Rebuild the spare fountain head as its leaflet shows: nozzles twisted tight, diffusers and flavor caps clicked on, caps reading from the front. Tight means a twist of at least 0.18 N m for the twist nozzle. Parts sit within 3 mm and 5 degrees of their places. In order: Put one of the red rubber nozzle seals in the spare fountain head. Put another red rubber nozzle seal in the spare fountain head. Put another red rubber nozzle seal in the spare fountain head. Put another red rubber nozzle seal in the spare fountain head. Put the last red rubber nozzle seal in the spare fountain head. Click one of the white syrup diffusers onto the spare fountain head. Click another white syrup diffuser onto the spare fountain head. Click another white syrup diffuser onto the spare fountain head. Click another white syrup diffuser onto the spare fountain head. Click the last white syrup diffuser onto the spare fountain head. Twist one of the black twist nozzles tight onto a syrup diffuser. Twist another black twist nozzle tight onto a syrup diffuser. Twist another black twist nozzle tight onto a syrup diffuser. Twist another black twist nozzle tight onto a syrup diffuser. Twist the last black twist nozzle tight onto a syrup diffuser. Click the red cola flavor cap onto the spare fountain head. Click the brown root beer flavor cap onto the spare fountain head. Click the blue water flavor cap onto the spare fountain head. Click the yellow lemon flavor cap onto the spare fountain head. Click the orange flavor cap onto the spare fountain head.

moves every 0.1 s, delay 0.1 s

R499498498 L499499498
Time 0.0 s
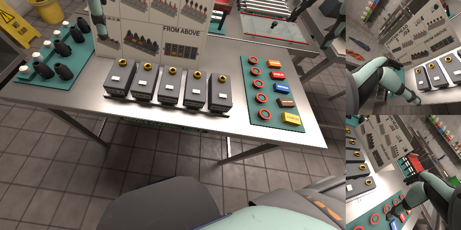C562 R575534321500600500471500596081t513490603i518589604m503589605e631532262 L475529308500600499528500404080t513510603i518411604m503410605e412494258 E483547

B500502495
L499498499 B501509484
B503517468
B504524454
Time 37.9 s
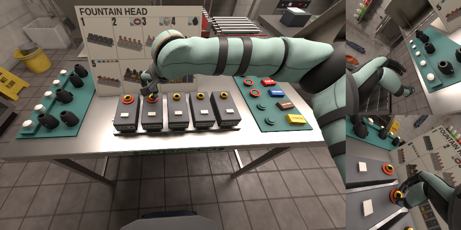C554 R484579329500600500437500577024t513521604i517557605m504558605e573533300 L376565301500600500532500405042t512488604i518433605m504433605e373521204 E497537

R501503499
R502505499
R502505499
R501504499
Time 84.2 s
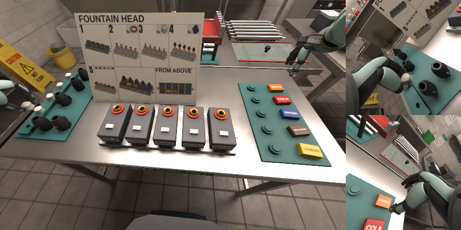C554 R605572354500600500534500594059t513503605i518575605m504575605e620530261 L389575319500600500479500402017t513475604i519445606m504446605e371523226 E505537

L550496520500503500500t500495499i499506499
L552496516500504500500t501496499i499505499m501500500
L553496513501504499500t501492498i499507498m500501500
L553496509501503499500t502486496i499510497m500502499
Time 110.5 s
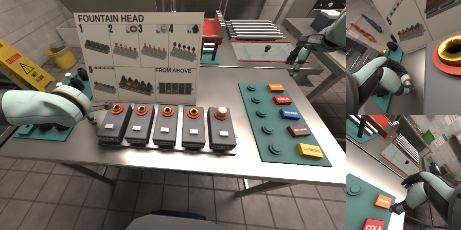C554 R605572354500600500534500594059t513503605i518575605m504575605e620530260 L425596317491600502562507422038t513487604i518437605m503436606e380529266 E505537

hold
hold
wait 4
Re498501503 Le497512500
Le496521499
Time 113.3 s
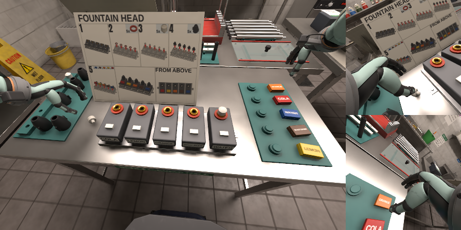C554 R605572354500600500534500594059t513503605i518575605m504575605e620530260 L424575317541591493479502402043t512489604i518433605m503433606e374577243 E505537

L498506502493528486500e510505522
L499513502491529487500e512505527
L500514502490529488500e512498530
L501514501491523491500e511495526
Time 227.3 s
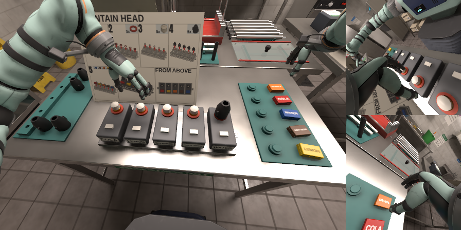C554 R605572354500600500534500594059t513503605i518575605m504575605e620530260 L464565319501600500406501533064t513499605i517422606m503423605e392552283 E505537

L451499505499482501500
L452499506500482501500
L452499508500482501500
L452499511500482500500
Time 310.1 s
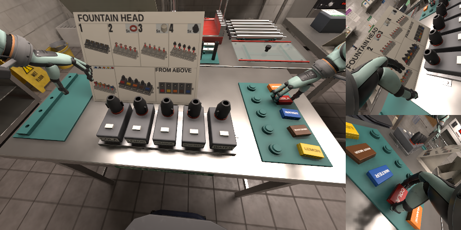C554 R604594337500600500400500498048t513508605i518568606m504568606e614554269 L423563327501600500435501424063t513499605i518423606m504423605e371534248 E505537

R500487498t504543487i499474493m500486496 L460497509
R498477497t504543485i499471492m500483496 L468497507
R485472492i499471491m500482495 L477497504
R472473485t503540487i500472493m500483496 L485499501
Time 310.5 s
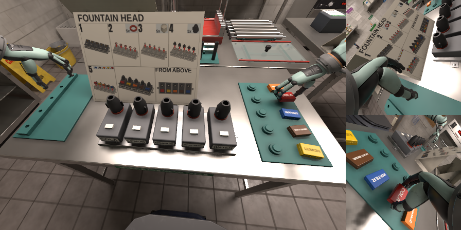C554 R601586335501600500400501498045t513510605i517568605m503568605e616551267 L409562331501600500435501424063t513499605i518423606m504423605e371534246 E505537

R462479478t502534491i500477495m501486497 L491499500
R456486474500501501500t501526495i501482497m501489498 L495498499
R454490472t500518497i500488498m500492498 L497498499
R454491470500501501500t500514498i500491499m500494499
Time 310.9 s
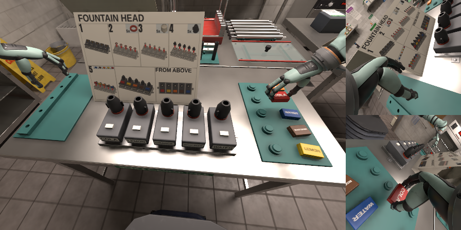C554 R583580325501600501400501499046t513509605i518567605m504568606e623550259 L406562332501600500435500424063t513499605i518423606m504423605e370534247 E505537

R455492467t500510499i499493499m500495499e508496487
R457492465499501502500i499494499
R460491462499501502500t500518498i500490499m500493499
R461491461500501502500t502530494i500482497m500489498
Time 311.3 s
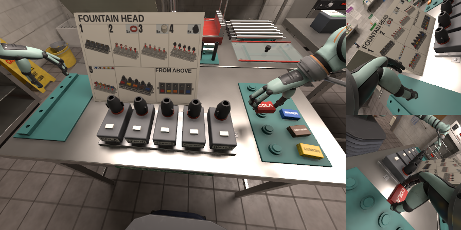C554 R564577310501600501400501501047t513507604i518567605m504567605e626547253 L406562332501600500435500424063t513499605i518423606m504423605e371534247 E505537

R459493463500501501500t504543486i500473493m500484496
R456494467499501501500t504544485i499472492m500484495
R452494474t504543486i499473492
R449495482499501501500t503538489i498475494m500485496
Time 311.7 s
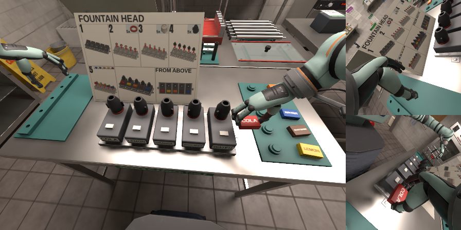C554 R545574296501600500400501502046t512509604i518567605m503567605e625546256 L406562332501600500435500424063t513499605i518423606m504423605e371534247 E505537

R446496491t502532492i499479495m500487497
R444497498500501502500t502524496i499485498m500490498
R444498502t501518498i500489499m501493499
R445498503501501501500t501514499i500492499m501494499
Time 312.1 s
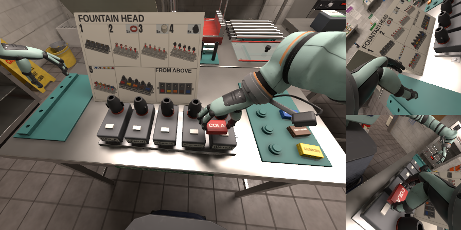C554 R521574295501600500400501504047t513508605i518567606m503567606e611547273 L406562332501600500435500424063t513499605i518423606m504423605e371534247 E505537

R445498504501502501500t500511499i500493499m501495499
R444498504t500510499i500494499
R445499504t501518498i499491499m500493499
R445499504501501501500t502530495i499483497m500489498
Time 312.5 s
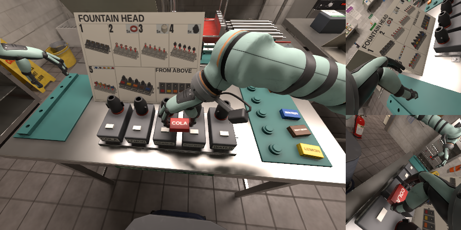C554 R497574297501600500400501505047t512507604i518567605m504567606e590546287 L406562332501600500435500424063t513499605i518423606m504423605e371534247 E505537

R445498504501502501500t504543487i499474493m500484496
R445498504t504545485i499472492m500483495
R446498504501501501500t504543486
R446499504t503540488i499474493m500484495
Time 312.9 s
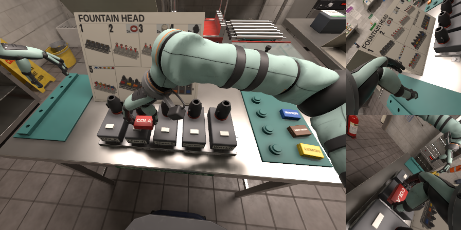C554 R473574299501600499400501507046t513509605i517567605m503567606e567544293 L406562332501600500435500424063t513499605i518423606m504423605e371534247 E505537

R449500504501501502500t503534491i500478495m500486496
R454502503t502527494i501483497m501489497
R466503502501501501500t501519497i501488498m501492498
R479504501t500515498i501491499m501494498
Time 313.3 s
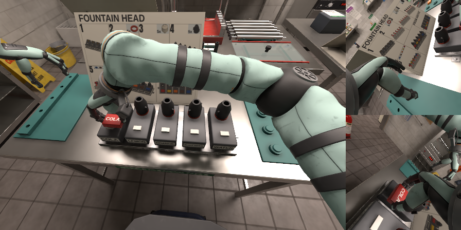C554 R454575301501600499400501508046t513508605i518567605m504567606e548543292 L406562332501600500435500424063t513499605i518423606m504423605e371534247 E505537

R490505500t500512499i500493499m500495499
R498504500t500510499i500495499 L501498498
R501503499t500516499i499491499m500494499
Rt501527496i499485498m500490498
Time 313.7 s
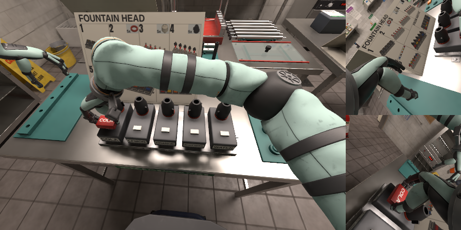C554 R451577301500600500400500508048t513507604i518567605m504567605e546545292 L406562332501600500435500424063t513499605i518423606m504423605e371534247 E505537

Rt503539489i499476494m500486496
R500499499t504545485i499472492m500483495
Rt504544485
Rt503541487i500473493m500484496
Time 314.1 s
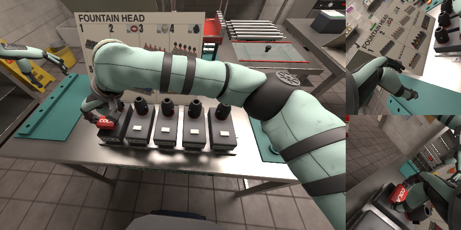C554 R451578302500600500400500509046t513509605i517567605m503567605e546545292 L406562332501600500435500424063t513499605i518423606m504423605e371534247 E505537

Rt503536490i501477494m501486496
Rt502529493i500481496m501488497
R502498499t501521497i499487498m500491498 L501498497
R503498499t500516498i499490499m500493499
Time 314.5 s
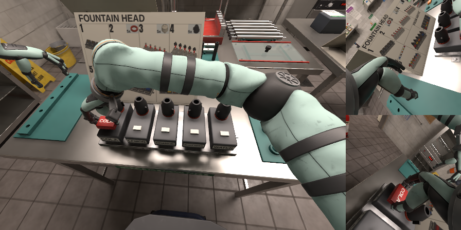C554 R451578302500600500400500509046t512508605i518567605m504567605e546545292 L406562332501600500435500424063t513499605i518423606m504423605e371534247 E505537

Rt500512499i500493499m500494499
Rt500510499i500495499m500495499
Rt501513499i500493499 L501498498
Rt501523497i500487498m500492498
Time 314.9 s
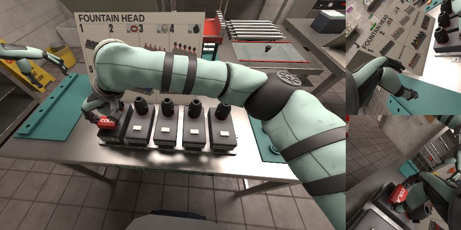C554 R451578302500600500400500509048t512507604i518567605m504567606e546545292 L407562332501600500435500424063t513499605i518423606m504423605e371534247 E505537

R501499498t503536491i499478495m500487496
R500500498t504546485i499472492m500483495
R499500498t504545485
R500500498t504542487i500473493m501484496
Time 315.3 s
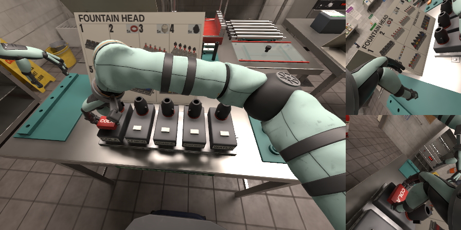C554 R451578301500600500400500508046t512509605i517566605m503567605e546545292 L407562332501600500435500424063t513499605i518423606m504423605e371534247 E505537

R501502498t503538489i500476494m501486496
R501505499t502532493i500480496m501488497
R501506499t501524496i500486498m500491498
R501506499t501517498i500490499m500493499
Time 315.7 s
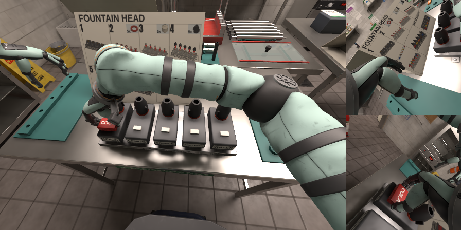C554 R451581301500600500400500509046t512508605i518567605m504567605e546547292 L407562332501600500435500424063t513499605i518423606m504423605e371534247 E505537

R501505499t501513499i500492499m500494499
R501505499t500511499i500494499m500495499
R501506499t501514499i500493499m500494499
Rt502524496i499487498m500491498
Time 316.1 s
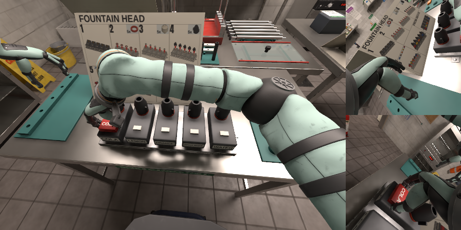C554 R450582301500600500400500509047t512507604i518567605m504567605e546548292 L407562332501600500435500424063t513499605i518423606m504423605e371534247 E505537

R501502500t503537491i499478496m500487497
R501497500t505545485i499472493m500483496
R501496499t505545484i499472492
R501496499t504543486i499473492
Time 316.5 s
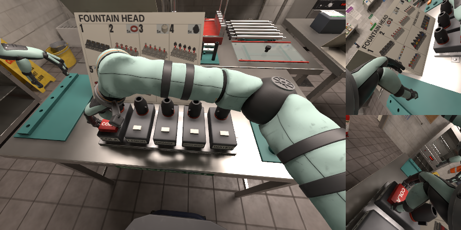C554 R451582301500600500400500508046t513508604i518566605m504566605e546548292 L406562332501600500435500424063t513499605i518423606m504423605e371534247 E505537

Rt503538489i499477494m500486496
Rt502531493i499481496m500488497
Rt502523496i499487498m500491498
Rt501517498i499491499m500493499
Rt501513499i500493499m500495499
Rt500507500i500496500m500497500
R501498499t500501500i500499500m500499500
Rt500499500i500501500m500501500
Ri500501500m500501500
R502492499t500499500i500502500m500502500
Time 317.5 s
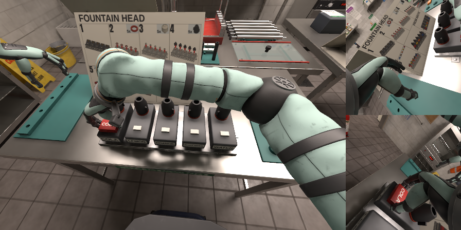C554 R451581301500600500400500508050t513505605i518568606m504568606e546548292 L407562332501600500435500424063t513499605i518423606m504423605e371534247 E505537

R502481499t500498500i500503500m500503500
R507470499500501500500t500494499i500509499m500509499
R518461498500503500500t500491499i500513499m500513499
R531463498500506500500t500494500i500509500m500509500
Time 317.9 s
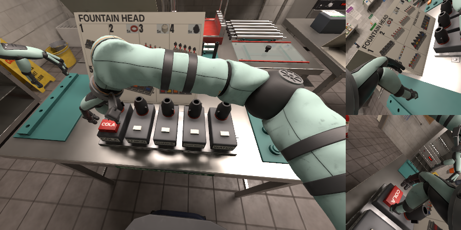C554 R453572301500600500400500510059t513502604i518574605m504574606e549540292 L407562332501600500435500424063t513499605i518423606m504423605e371534247 E505537

R544474499500510500500m500504500
R552485500500513500500
R555493499499514500500t500501500
R555497499499514499500e550498492
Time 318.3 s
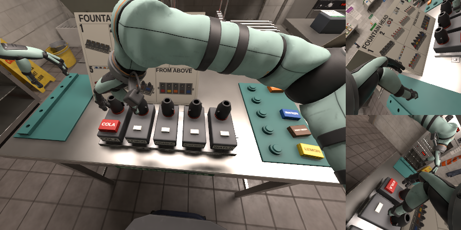C554 R472562302499600501403499526071t512497604i518581606m504580606e570534292 L407562332501600500435500424063t513499605i518423606m504423605e371534247 E505537

R555499499499514499500
R555499499499514499500
R555499499499515499500
R556500499499515499500
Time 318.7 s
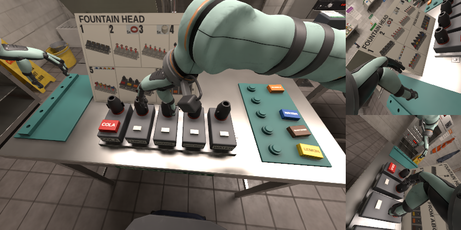C554 R496562302499600501411499546070t512498604i518581606m504580606e592532285 L406562332501600500435501424063t513499605i518423606m504423605e371534247 E505537

R556500499500515499500
R556499499500515499500
R555499499499514499500
R555499499499514499500
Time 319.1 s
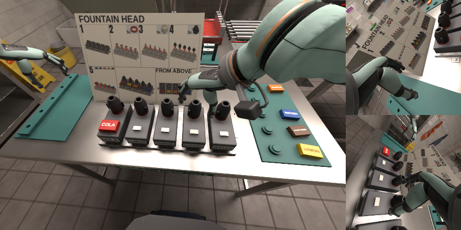C554 R520563302500600501424499565070t512498604i518581606m504580606e612530270 L406562332501600500435501424063t513499605i518423606m504423605e371534247 E505537

R556499500499515499500
R556500500499515500500
R555499499500515500500
R555499499500515499500
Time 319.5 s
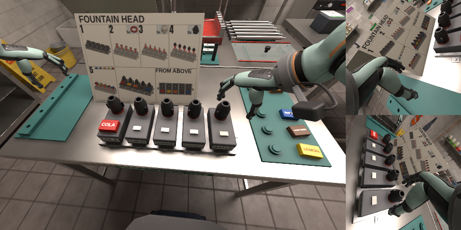C554 R544563303499600500440499580070t512498604i518581606m504580606e626528249 L406562332501600500435501424063t513499605i518423606m504423605e371534247 E505537

R555499499499515499500
R555499500499515499500
R555499500500514499500
R554500499500514499500
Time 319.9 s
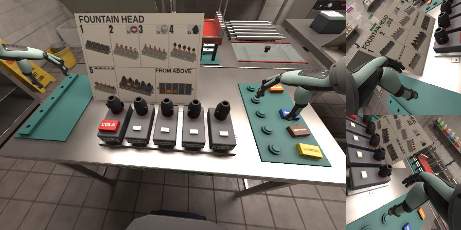C554 R568563303500600500460500592070t512498604i518581606m504580606e631523228 L406562332501600500435500424063t513499605i518423606m504423605e370535247 E505537

R554502499500515499500
R552509499500515500500
R548519499500513500500
R539529499500511499500
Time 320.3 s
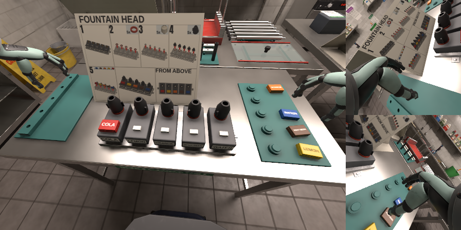C554 R591566303499600500481500598070t512498604i518581606m504580606e630518214 L406562332501600500435500424063t513499605i518423606m504423605e371535248 E505537

R526536499500508499500
R514534499500504499500
R506525499
R501515499500501500500
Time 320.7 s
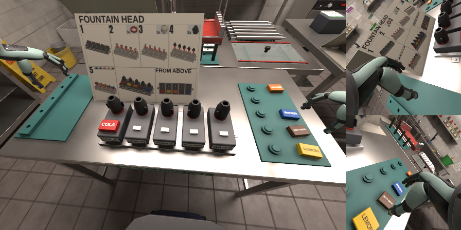C554 R601581303500600500490500600070t512498604i518581606m504580605e630519213 L406562332501600500435500424063t513499605i518423606m504423605e370535247 E505537

R499508499
R499505499
R500502499
R500500499
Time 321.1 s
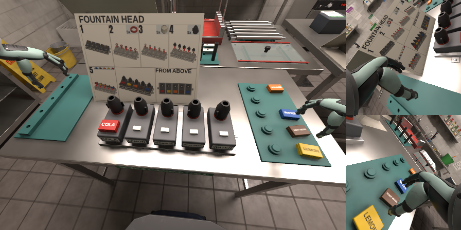C554 R601585303500600500491500600070t512498604i518581606m504580605e630519214 L406562332501600500435500424063t513499605i518423606m504423605e370535247 E505537

hold
R500499499
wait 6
R500508498t500506500i499495500m500495500
R500516498i499490500m500490500
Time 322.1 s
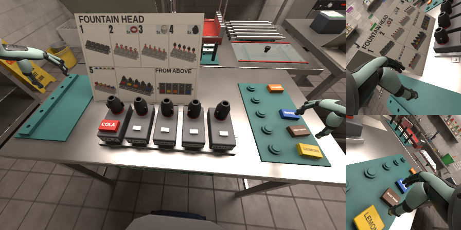C554 R601586303500600500491500600070t512498604i518580606m504580605e631520215 L406562332501600500435500424063t513499605i518423606m504423605e370535247 E505537

R500517499t500506500i500490500
R500515499t500506500i500497500m500495500
R500510498t500503501m500499500
R500505499t501513500i500494500m500496500
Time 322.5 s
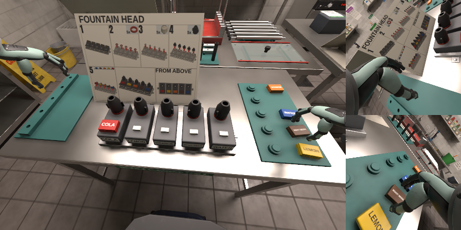C554 R601593303500600500491500600053t513506604i518572606m504571606e631522217 L406562332501600500435500424063t513499605i518423606m504423605e370535247 E505537

Rt500502500i500499500m500499500
Rt500510499i500495499m500496499
Rt500497500i500501500m500501500
Rt500497500
Rt500501500i500497500m500497500
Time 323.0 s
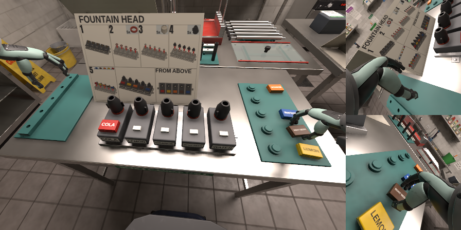C554 R601594303500600500491500600043t513513604i518569605m504569605e631522217 L406562332501600500435500424063t513499605i518423606m504423605e370535247 E505537

R500499499t500509500i500491500m500491500
R500500499t500512500i500488500m500488500
Rt500505500i500497500m500498500
Rt501517495i500489497m500495498
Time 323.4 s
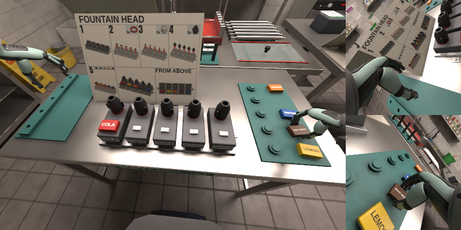C554 R601595303500600500491500600033t513517605i518562606m504562606e631522217 L406562332501600500435500424063t513499605i518423606m504423605e370535247 E505537

Rt503533487i499480493m500491496
Rt505539481i499474490m500486495
Rt505538483
R500497498t505538482i500472490m500484495
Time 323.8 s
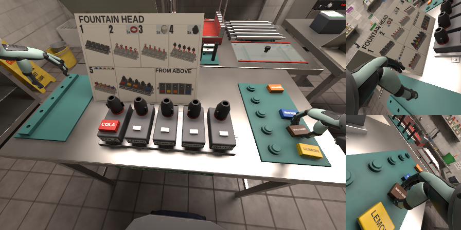C554 R601595303500600500491500600030t513520604i517562605m503562605e631522217 L406562332501600500435500424063t513499605i518423606m504423605e370535247 E505537

R500487498t504538482
R500474499
R498461500500501500500i494475491m501485495
R496451502t507536484i492478492
